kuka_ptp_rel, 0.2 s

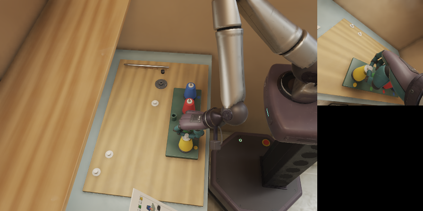R joints 18 58 59 133 57 -72 -45, 417 149 910, 9 -2 -100, 98 -17 9, 3, tips 19 34 106, 19 59 108, 6 45 63, -10 43 56, -22 42 51. Torso joints 745. Base. Camera 419 578 1758, 11 -54 -83, -99 -13 -5

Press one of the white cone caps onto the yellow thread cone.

PTP_REL {A1 -0.63, A2 1.20, A3 -1.38, A4 -0.30, A5 -1.47, A6 -0.21, A7 0.84}
GRIP(0.0)
